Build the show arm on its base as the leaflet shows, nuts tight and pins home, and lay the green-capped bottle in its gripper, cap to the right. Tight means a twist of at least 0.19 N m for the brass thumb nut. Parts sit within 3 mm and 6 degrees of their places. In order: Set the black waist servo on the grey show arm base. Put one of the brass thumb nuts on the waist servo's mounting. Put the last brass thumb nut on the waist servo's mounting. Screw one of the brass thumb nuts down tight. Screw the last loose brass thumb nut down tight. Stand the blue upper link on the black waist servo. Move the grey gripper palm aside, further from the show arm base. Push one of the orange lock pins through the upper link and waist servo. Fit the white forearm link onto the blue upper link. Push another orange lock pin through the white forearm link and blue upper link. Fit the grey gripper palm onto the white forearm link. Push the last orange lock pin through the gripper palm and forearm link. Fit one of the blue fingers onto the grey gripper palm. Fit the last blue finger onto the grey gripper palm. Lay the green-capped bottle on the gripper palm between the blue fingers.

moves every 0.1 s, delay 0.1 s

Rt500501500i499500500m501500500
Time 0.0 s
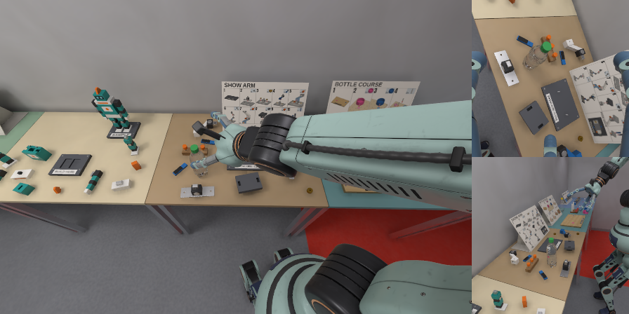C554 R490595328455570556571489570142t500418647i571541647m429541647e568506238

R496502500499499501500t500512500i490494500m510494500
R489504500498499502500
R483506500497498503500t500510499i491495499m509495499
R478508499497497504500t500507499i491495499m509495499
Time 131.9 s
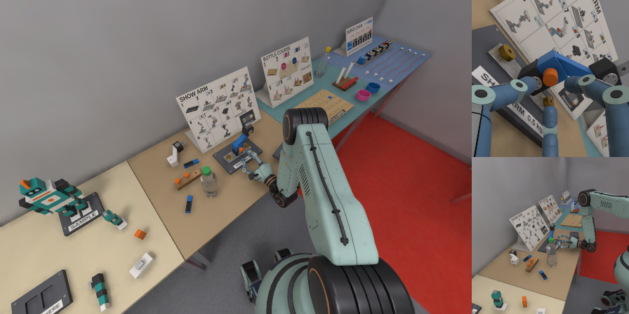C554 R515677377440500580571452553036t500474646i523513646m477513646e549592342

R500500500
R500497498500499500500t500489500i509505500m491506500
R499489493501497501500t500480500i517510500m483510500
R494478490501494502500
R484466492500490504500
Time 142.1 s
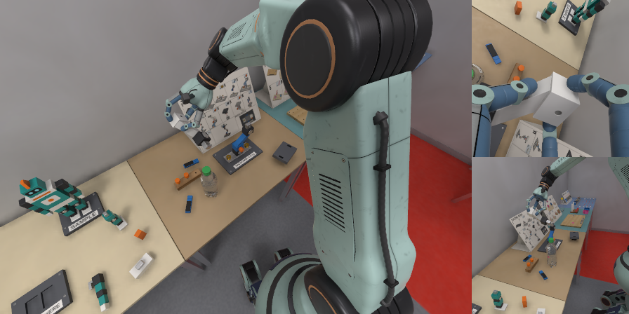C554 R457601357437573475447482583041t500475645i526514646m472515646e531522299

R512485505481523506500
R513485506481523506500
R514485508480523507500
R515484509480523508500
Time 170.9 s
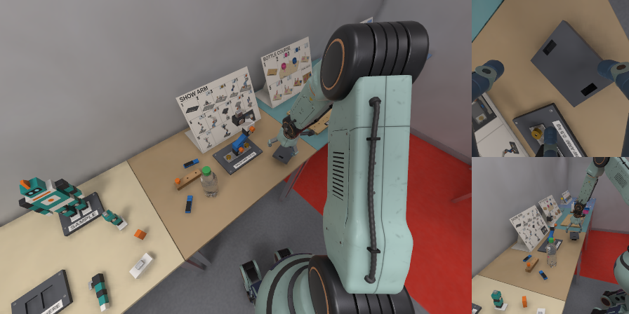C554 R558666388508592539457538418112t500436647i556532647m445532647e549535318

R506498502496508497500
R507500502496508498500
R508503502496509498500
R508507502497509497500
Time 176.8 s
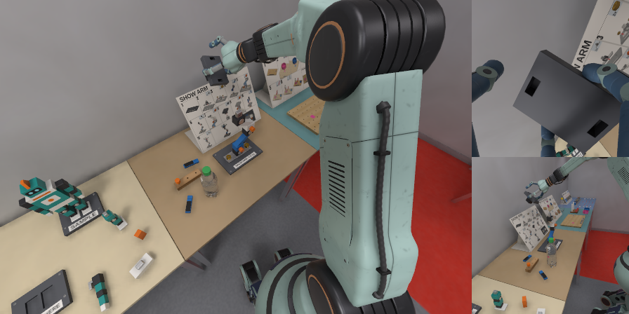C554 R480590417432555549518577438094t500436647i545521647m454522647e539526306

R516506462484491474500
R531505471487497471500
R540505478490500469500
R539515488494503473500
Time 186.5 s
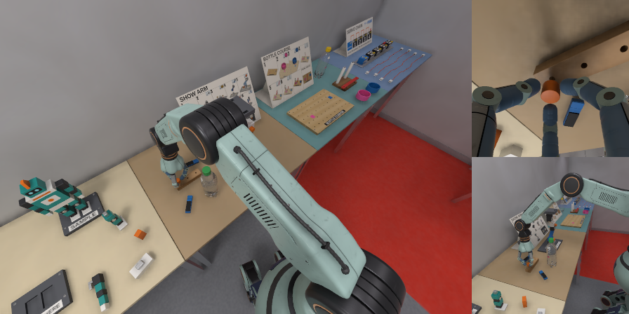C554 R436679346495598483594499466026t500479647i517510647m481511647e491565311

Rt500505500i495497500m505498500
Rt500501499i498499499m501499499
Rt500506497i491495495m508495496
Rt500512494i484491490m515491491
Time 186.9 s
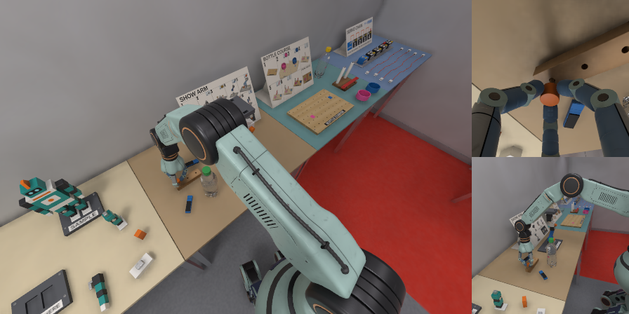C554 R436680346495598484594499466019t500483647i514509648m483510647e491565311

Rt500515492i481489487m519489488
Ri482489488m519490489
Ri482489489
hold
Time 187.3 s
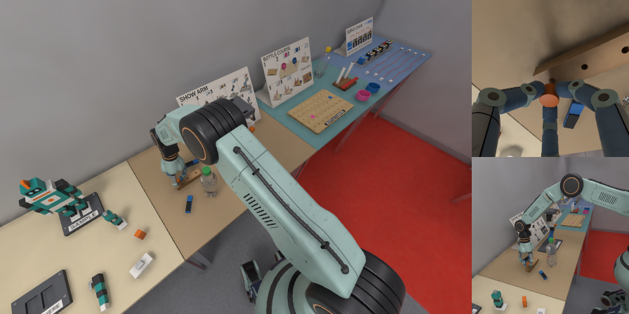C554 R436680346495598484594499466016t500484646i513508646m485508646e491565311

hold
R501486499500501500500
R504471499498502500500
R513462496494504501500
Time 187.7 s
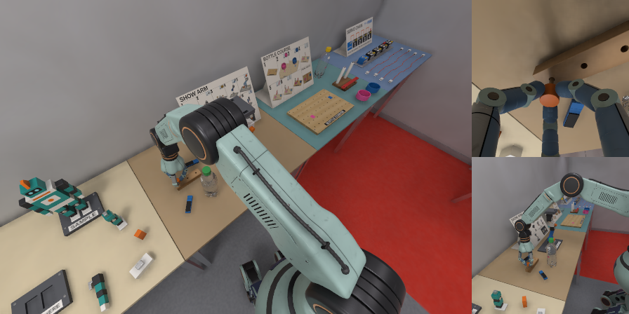C555 R437678346495598484594499465016t500484646i513508646m485509646e492563310

R523459493489507501500
R527458491485509502500
R529457489483510504500
R528457487482510506500
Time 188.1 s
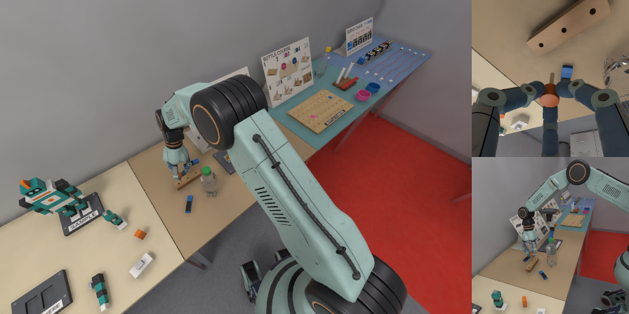C554 R445660343490595471590496457016t500484646i513508646m485509646e500551310

R526455486482510507500
R523454486483509508500
R520454487484508509500
R517453487485508510500
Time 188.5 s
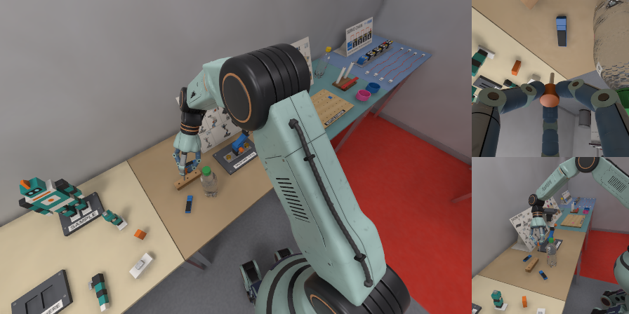C554 R455641336475584451584493445016t500484646i513508646m485509646e513539309

R516452488485508511500
R515450488486508513500
R514450490487508514500
R514450491488508514500
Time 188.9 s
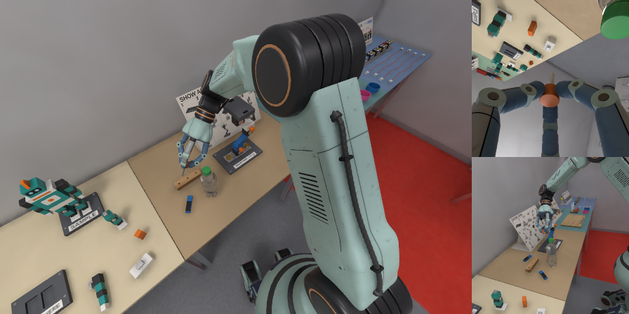C554 R462620331456567440578494437016t500484646i513508646m485509646e524529305

R513451491489507515500
R513451492491507516500
R514452494491508518500
R515463500492510521500
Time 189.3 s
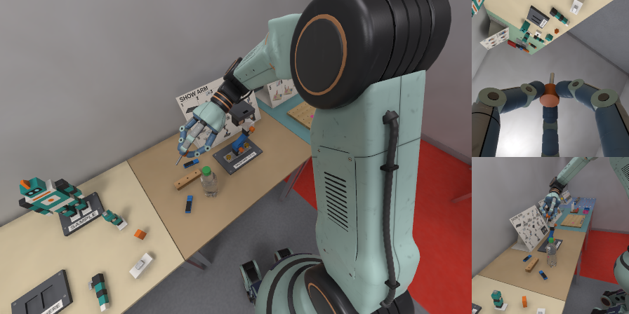C554 R467598327437546438570501429016t500484646i513508646m485509646e534521298

R515479508493512524500
R516499518495515526500
R518515526497519525500i482490489m518489489
R521523530500522522500
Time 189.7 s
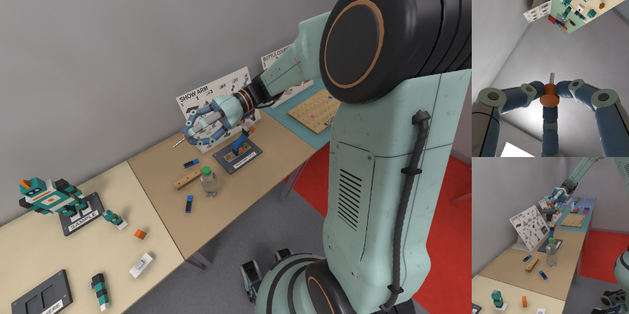C554 R472586329419520445557513419016t500484646i513508646m485509646e540520299

R524524530502524519500
R528525530503527516500
R531525529504528513500
R533525527505528509500
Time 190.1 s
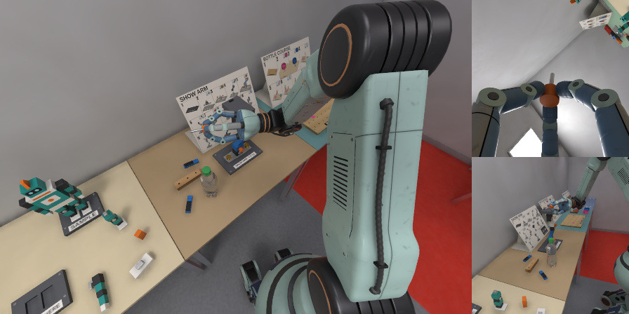C554 R483596344402489481515528405016t500484646i513508646m485508646e545529311

R535527525506529506500
R538527522506528503500
R539528519505528501500
R539527516505527499500
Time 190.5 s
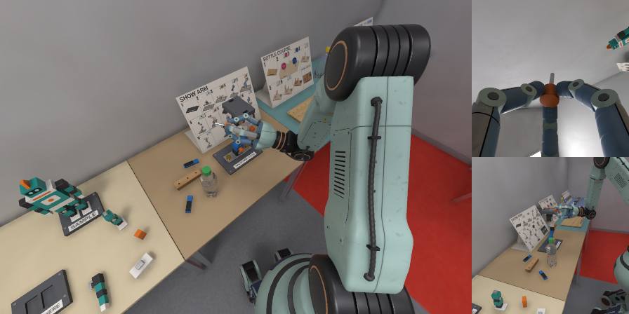C554 R499607357405478521472535411016t500484646i513508646m485508646e553537320

R540527513505526496500
R538526509503524495500
R533524507502521495500
R525519507502517494500
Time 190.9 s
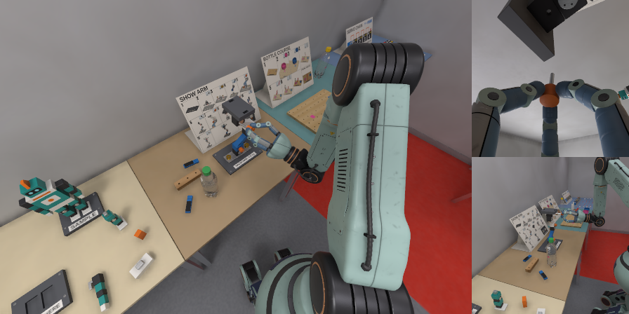C554 R517619364419480554443543430016t500484646i513508646m485508646e561545325

R518514506501513495500
R509508504500507497500
hold
hold
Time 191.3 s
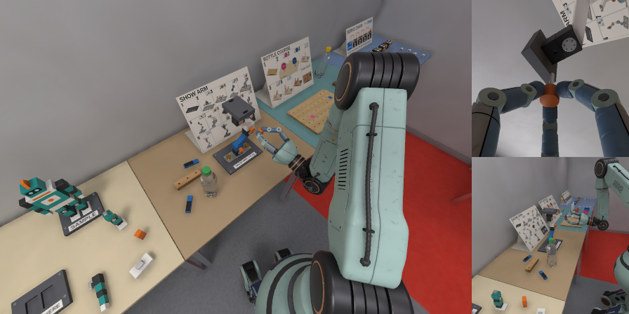C554 R525626366429484569434548443016t500484646i513508646m485508646e564549327

hold
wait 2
R493500508
R486500517499501499500
R484500521498501499500
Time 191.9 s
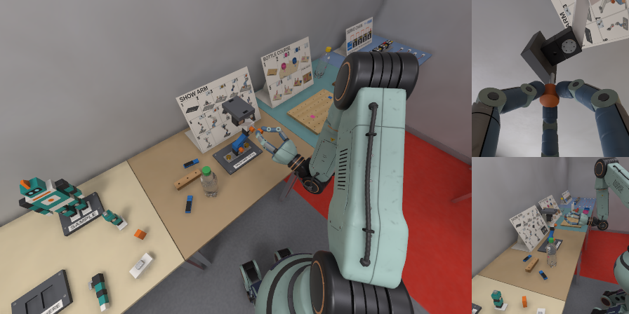C554 R524626368429484569434548443016t500484646i513508646m485508646e563549328

R485500519498501499500
R488500516
R491500512499500499500
R495500506499500499500
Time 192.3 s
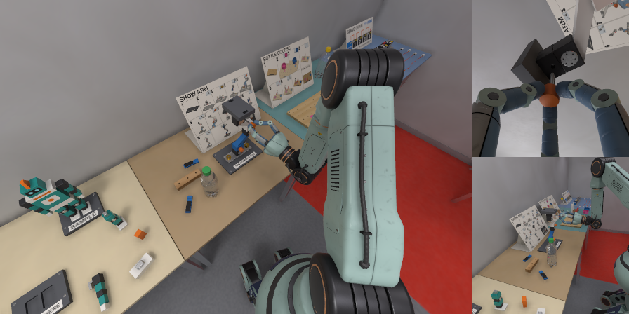C554 R518626376430486570434548443016t500484646i513508646m485508646e556548327

R498500502
hold
hold
hold
R499500502501500501500
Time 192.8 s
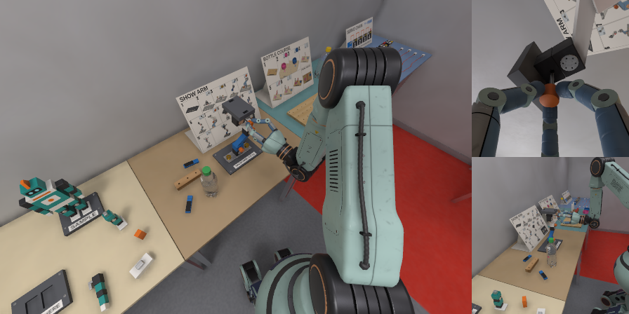C554 R516626378430487570434548442016t500484646i513508646m485508646e555547327

R497501503
R496501504501500501500
R496500505
R497500505i483489489m518490490
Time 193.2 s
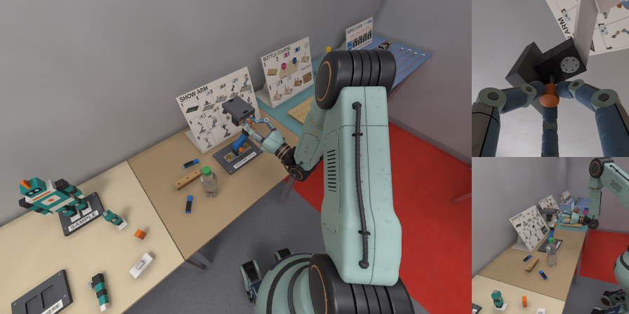C554 R515626379430485570433548443016t500484646i513508646m485508646e554548328

R497500504
R497500504
R497500504
R497500504
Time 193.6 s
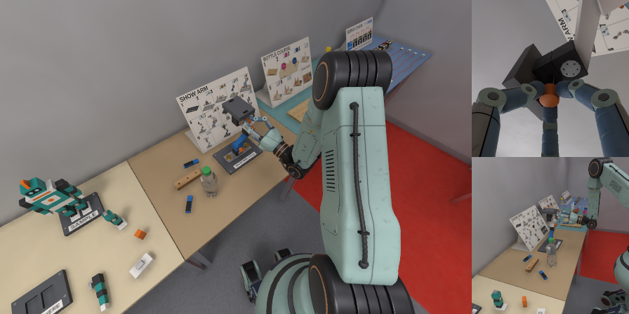C554 R514626381430485570433548443016t500484646i513508646m485508646e553549328

R497500503
R497500503
R497500504
R497500504
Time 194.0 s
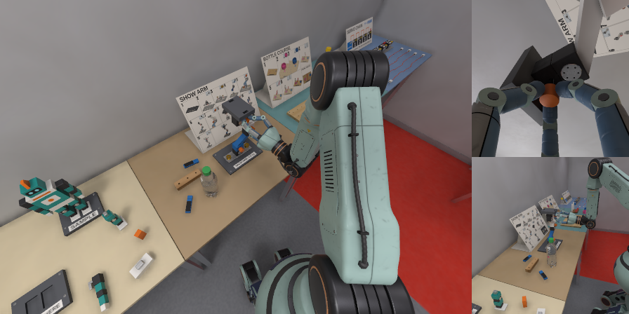C554 R512626382430485570433548443016t500484646i513508646m485508646e552549328

R497500503
R498500502
hold
hold
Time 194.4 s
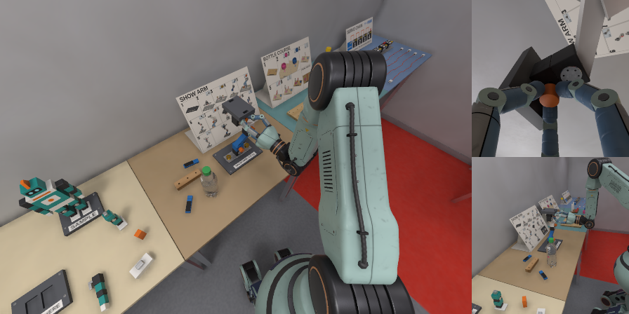C554 R511626384430485570433548443016t500484646i513508646m485508646e551549328

Rt500513494i483489490
Rt500506497i492495496m509495496
Rt500499500i500501500m500500501
Rt500498500i502501500m498501500
Rt500496500i503502500m496502500
Ri503502499
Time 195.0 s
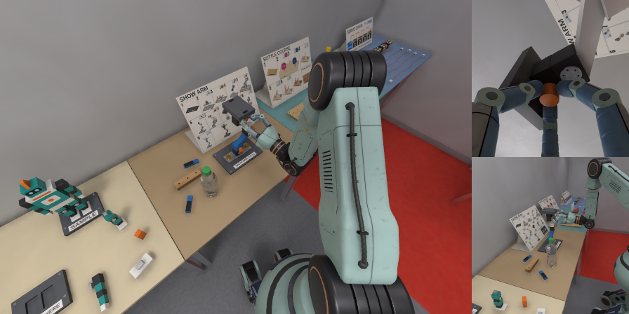C554 R511626384430485570433548443020t500482646i515509647m483509647e551549328

hold
Ri501501500m498501500
Rm498501500
hold
Rm498500500
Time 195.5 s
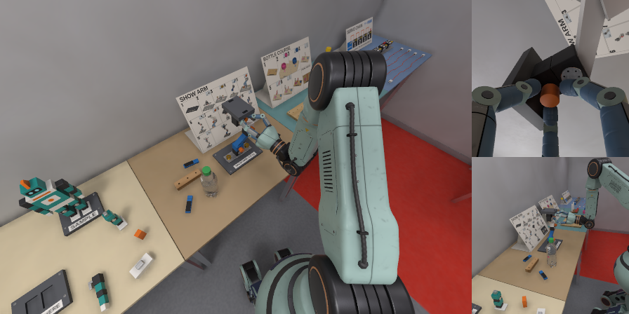C554 R511626384430485570433548443026t500479646i518511646m481511646e551549328

Rm498500500
hold
Rm498500500
R502500498
R504500494
R506499490
R507499489
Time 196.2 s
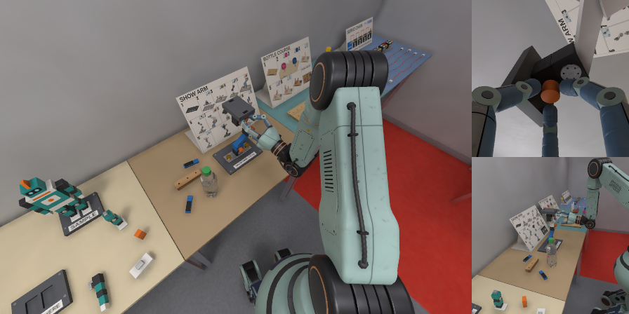C554 R512626383430485570433548443027t500479646i518511646m480512646e552549328

R507500490t500499500i502501500m501499501
R506500490m501500501
R504500493t500498500
R502500497
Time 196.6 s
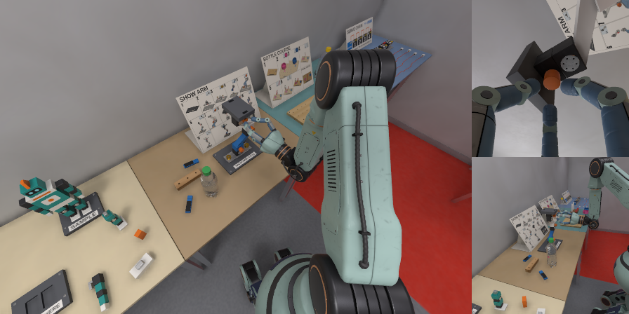C554 R515626378430485570433548443029t500478646i519511646m480511647e554548328

hold
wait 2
Rt500504500i496498500m505498500
hold
Rt500504500i496497500m505497500
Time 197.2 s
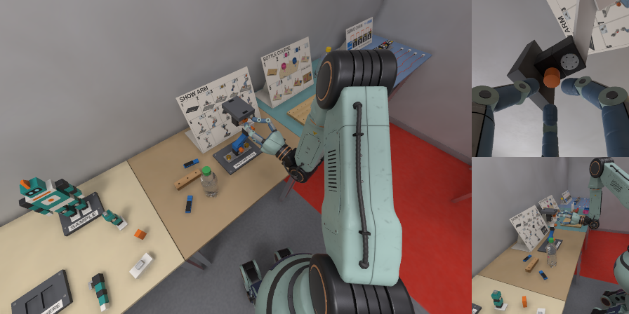C554 R516626377430485570433548443028t500478646i519511646m481511647e555548328

Rt500504500i496497500m505497500
Rt500504500i496497500m505497500
Rt500504500i496498500m505497499
Rt500504500i496498500m505497499
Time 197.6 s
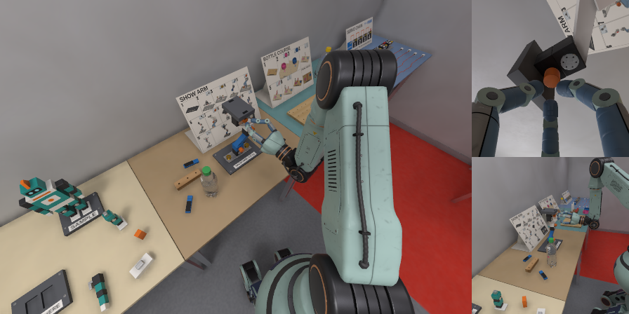C554 R516626377430485570433548443016t500484646i514508647m487508647e555548328

Rt500504500i496498500m504497500
Rt500504500i496497500m504498500
Rt500504500i496497500m504498500
Rt500504500i496497500m504497500
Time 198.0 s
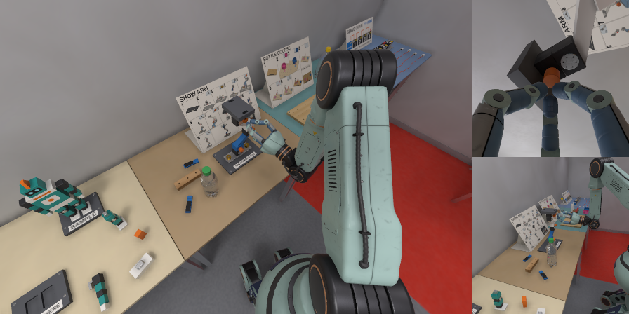C554 R516626377430485570433548443005t500489646i509505647m492505647e555548328

Rt500504500i495498500
Rt500505500
Rt500502499i496498498m504498498
Rt500505498i493496496m508496496
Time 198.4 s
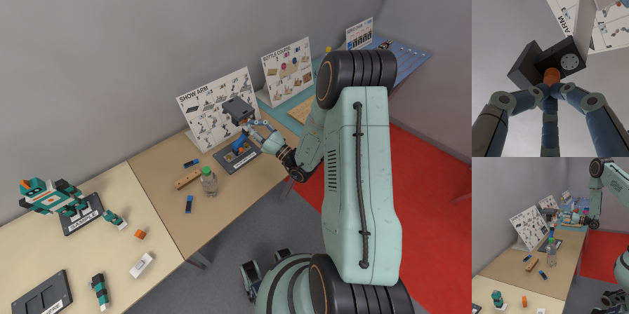C554 R516626377430485570433548443000t500492647i507504648m493504648e555548328

Ri492496496
Rt500505498i493496496
R499500501
R498500502
R497500503
R497500504
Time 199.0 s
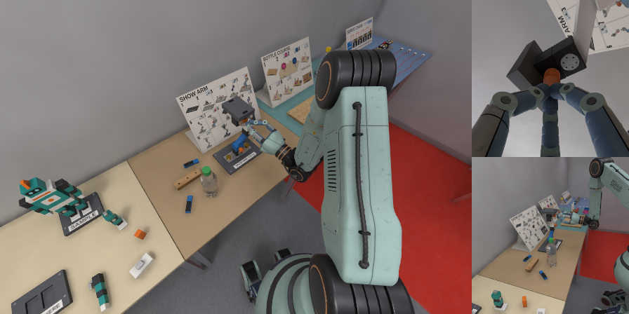C554 R515626378430485570433548443000t500492647i506503648m494503648e554548328

R497500504m506496496
R497501504
R497501504
R497500504
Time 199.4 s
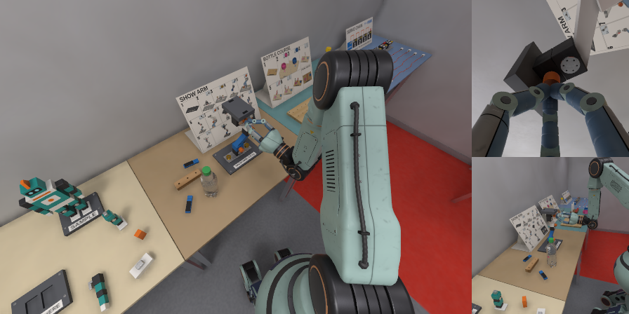C554 R514626380430485570433548443000t500492647i506503648m494503648e553549328

R497500504
R497500504
R497500504i494496496
R496500504t500504497
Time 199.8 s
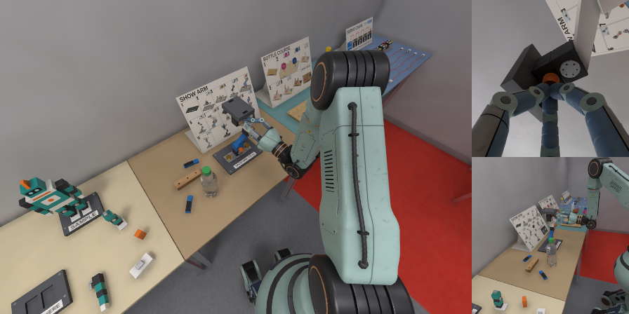C554 R512626381430485570433548443000t500492647i506503648m494503647e552549328

R496500504
R497500504t500504498
R497501504m506497497
R497501504i495497497m505497497
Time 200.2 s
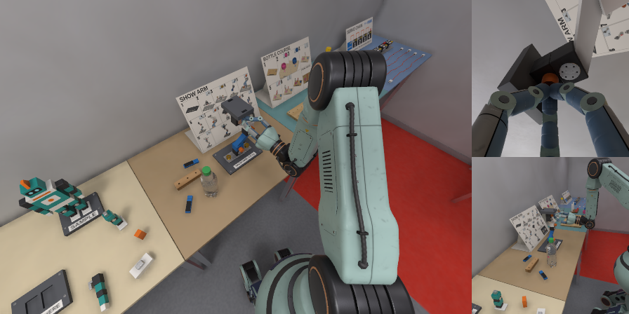C554 R511626383430485570433548443000t500492647i506503647m494503647e551549328

R496501505t500506497i493496496m508496495
R495501506t500512494i486492491m515492490
R499501501t500516491i480489486m521488485
R500500500
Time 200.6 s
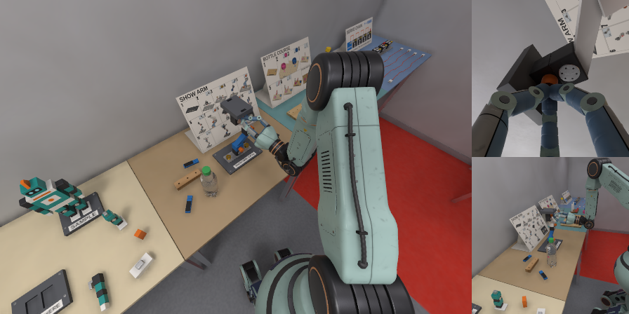C554 R510626384430485570433548443000t500492646i505503646m494503647e550550329

R499500501
Rt500516491i480489486m522489485
hold
hold
R506500493
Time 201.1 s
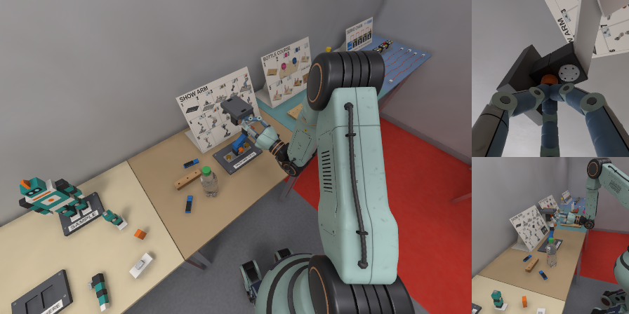C554 R510626384430485570433548443000t500493646i505503646m494503647e550549328

R513500484
R516500481m521488485
R514499483
R508500490
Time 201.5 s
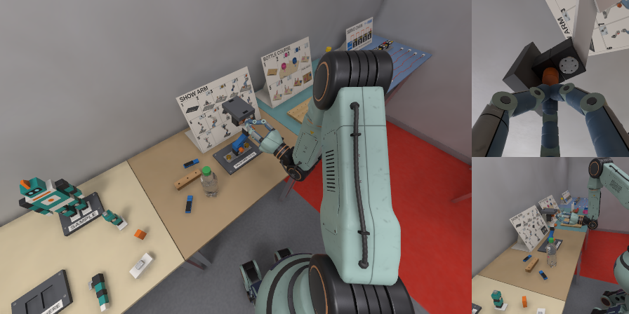C554 R515626378430486570433548443000t500493646i505503647m495503647e554549328

R502500497
hold
hold
Rt500510495i486492492m514492491
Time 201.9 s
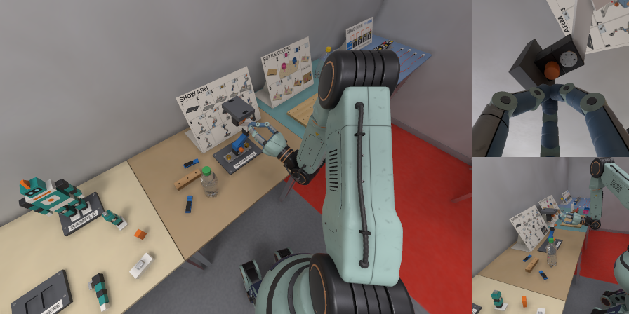C554 R517626376430485570433548443000t500493646i505503647m494503647e556549328

Rt500503499i495497498m506497497
R500497498500499501500t500501498i497497497m504497497
R500488492500496502500t500494500i504502499m496502499
R497477487501493502500t500484500i515508500m485508500
R488465487501490503500t500482500i519511500m481511500
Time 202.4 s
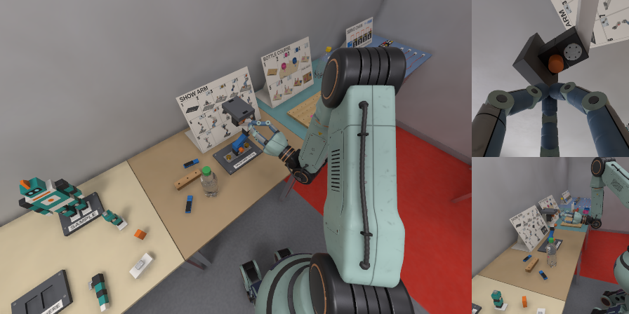C555 R517622373427484567435547440003t500488647i508504646m492503647e556547327

R480457489501487503500t500485500
R476454489501486502500t500493500
R476455488500486502500
R476455485500486501500i501501500m499501500
